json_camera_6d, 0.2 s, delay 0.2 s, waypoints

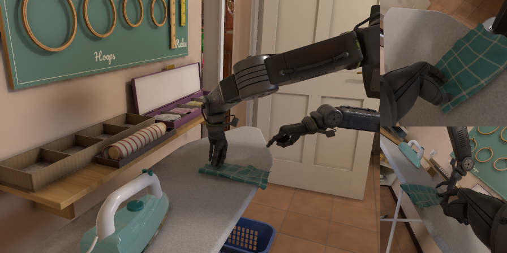R 312 82 1138, -43 87 24, -90 -39 -19, 0, tips 28 66 79, 24 93 102, 4 34 54, -8 31 49, -19 31 46. L 91 124 1117, -23 96 -16, -41 -24 -88, 26, tips 12 -20 104, 18 -59 106, 3 -59 105, -11 -59 103, -23 -61 92. Base. Camera 1366, 0 -95 -30
{"right": {"position": [0.312, 0.082, 1.138], "rotation": [0.071, 0.301, -0.951, -0.899, -0.394, -0.191], "gripper": 0.000, "thumb": [0.028, 0.066, 0.079], "index": [0.024, 0.093, 0.102], "middle": [0.004, 0.034, 0.054], "ring": [-0.008, 0.031, 0.049], "little": [-0.019, 0.031, 0.046]}, "left": {"position": [0.091, 0.124, 1.117], "rotation": [0.883, 0.136, -0.449, -0.410, -0.244, -0.879], "gripper": 0.026, "thumb": [0.012, -0.020, 0.104], "index": [0.018, -0.059, 0.106], "middle": [0.003, -0.059, 0.105], "ring": [-0.011, -0.059, 0.103], "little": [-0.023, -0.061, 0.092]}, "base": [0.000, 0.000, 0.000]}

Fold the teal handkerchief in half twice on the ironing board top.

{"right": {"position": [0.312, 0.082, 1.136], "rotation": [0.074, 0.304, -0.950, -0.894, -0.402, -0.199], "gripper": 0.000, "thumb": [0.028, 0.066, 0.079], "index": [0.024, 0.093, 0.102], "middle": [0.004, 0.033, 0.054], "ring": [-0.008, 0.031, 0.049], "little": [-0.018, 0.031, 0.046]}, "left": {"position": [0.091, 0.131, 1.119], "rotation": [0.882, 0.139, -0.450, -0.410, -0.243, -0.879], "gripper": 0.026, "thumb": [0.012, -0.020, 0.104], "index": [0.018, -0.059, 0.106], "middle": [0.003, -0.059, 0.105], "ring": [-0.011, -0.059, 0.103], "little": [-0.023, -0.061, 0.092]}, "base": [0.000, 0.000, 0.000]}
